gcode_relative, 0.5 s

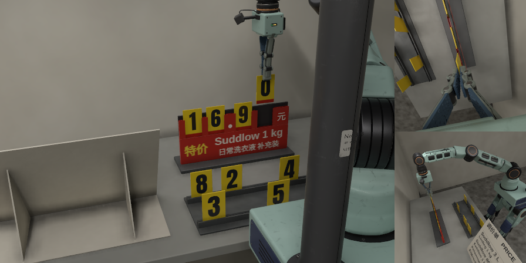R 683 -118 270, -1 -1 -100, 100 0 -1, 2. Base. Camera -470 394 634, 89 -22 -40, -26 -97 -4

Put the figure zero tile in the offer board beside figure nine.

G91 G1 X1.9 Y-1.1 Z-32.3 A0.1 B-0.5 C0.0 S0.0
